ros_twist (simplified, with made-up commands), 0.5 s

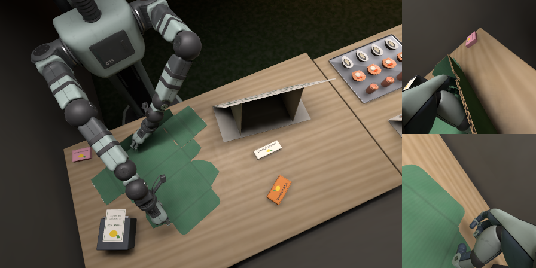R 725 -168 846, -8 1 -100, 99 -6 -8, 23, tips 14 15 90, 13 64 92, 5 37 62, -8 34 55. L 384 -103 794, -11 -4 -99, -14 99 -3, 81, tips 13 10 103, 17 -88 104, 4 -92 105, -11 -90 102. Base. Camera 850 -12 1732, -33 15 -93, 54 84 -6

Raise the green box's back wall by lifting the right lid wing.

right_twist: {linear: {x: 0.000, y: 0.000, z: 0.000}, angular: {x: 0.00, y: 0.00, z: 0.00}}
right_gripper: {position: 0.023}
right_thumb: {thumb_x: 0.000, thumb_y: 0.000, thumb_z: 0.000}
right_index: {index_x: 0.000, index_y: 0.000, index_z: 0.000}
right_middle: {middle_x: 0.000, middle_y: 0.000, middle_z: 0.000}
right_ring: {ring_x: 0.000, ring_y: 0.000, ring_z: 0.000}
left_twist: {linear: {x: -0.062, y: -0.008, z: 0.000}, angular: {x: 0.00, y: 0.00, z: 0.00}}
left_gripper: {position: 0.080}
left_thumb: {thumb_x: 0.000, thumb_y: 0.000, thumb_z: 0.000}
left_index: {index_x: 0.000, index_y: -0.002, index_z: 0.001}
left_middle: {middle_x: -0.001, middle_y: 0.005, middle_z: 0.002}
left_ring: {ring_x: 0.000, ring_y: 0.000, ring_z: 0.000}
cmd_vel: {linear: {x: 0.000, y: 0.000}, angular: {z: 0.000}}
